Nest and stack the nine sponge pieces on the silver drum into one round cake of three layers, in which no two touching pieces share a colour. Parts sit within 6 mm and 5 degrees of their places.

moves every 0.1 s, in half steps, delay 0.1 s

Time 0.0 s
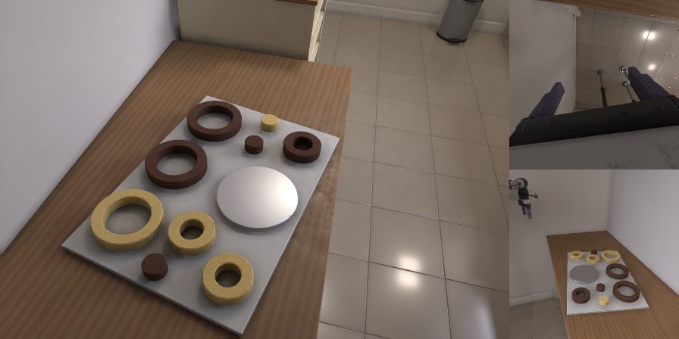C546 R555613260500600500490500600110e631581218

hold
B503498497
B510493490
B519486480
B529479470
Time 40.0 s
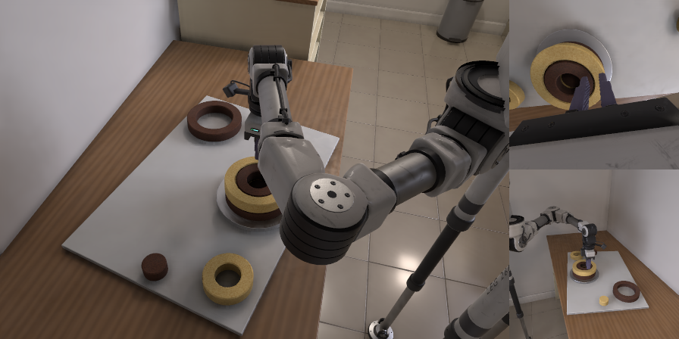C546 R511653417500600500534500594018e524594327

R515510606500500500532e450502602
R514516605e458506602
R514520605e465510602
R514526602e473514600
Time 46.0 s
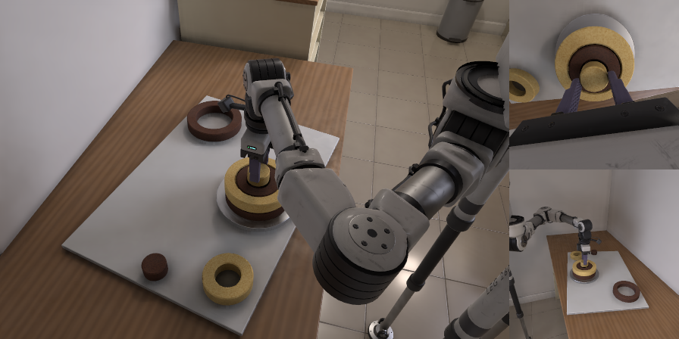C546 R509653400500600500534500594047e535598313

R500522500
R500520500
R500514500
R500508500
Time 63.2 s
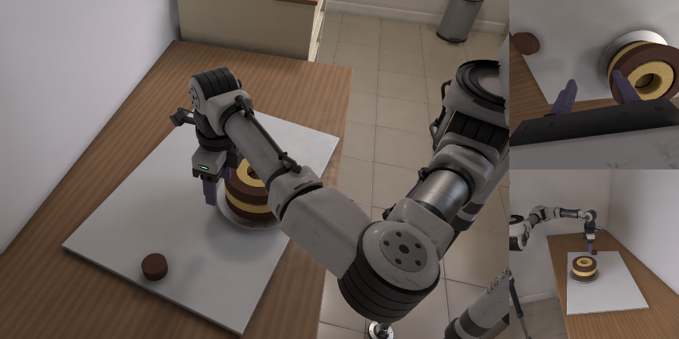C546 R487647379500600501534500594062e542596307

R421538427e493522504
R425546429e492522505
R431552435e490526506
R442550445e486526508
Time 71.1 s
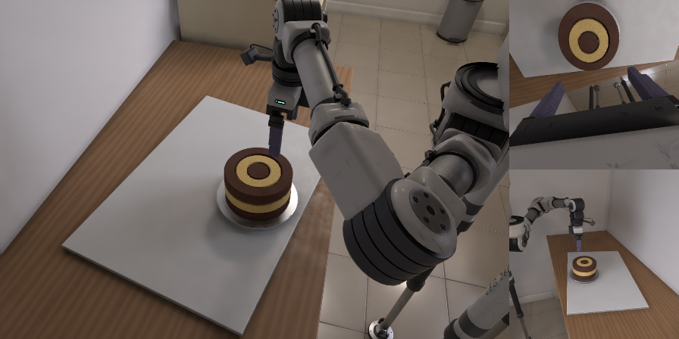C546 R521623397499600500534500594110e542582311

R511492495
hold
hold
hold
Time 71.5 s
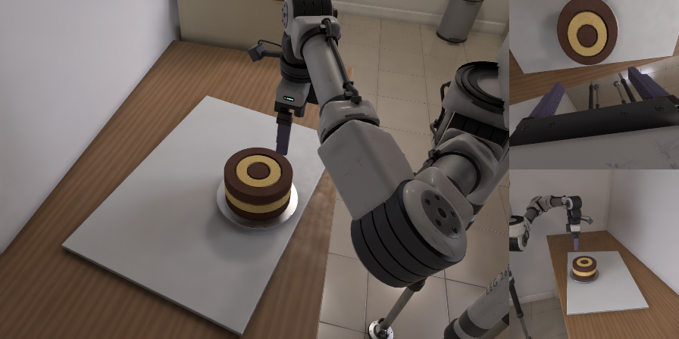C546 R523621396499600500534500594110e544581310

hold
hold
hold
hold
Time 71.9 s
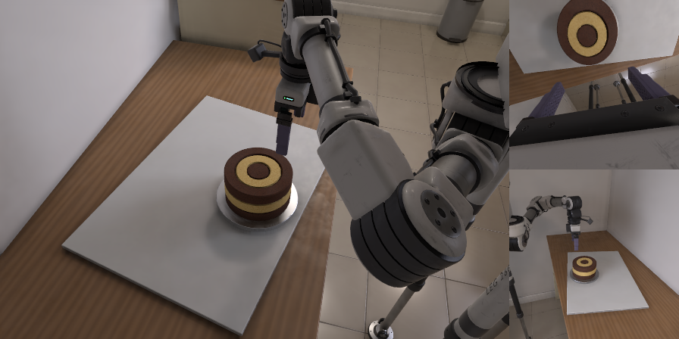C546 R523621396499600500534500594110e544581310

hold
hold
hold
hold
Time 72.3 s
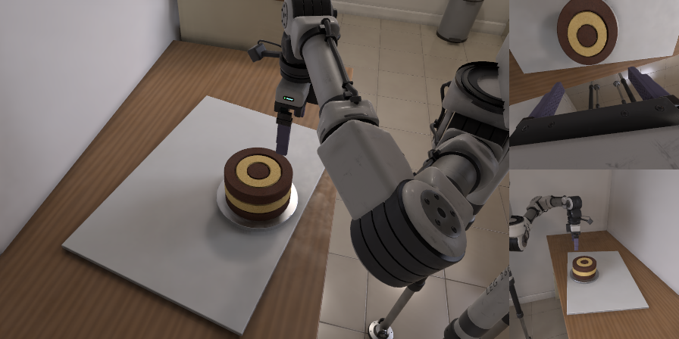C546 R523621396499600500534500594110e544581310

done
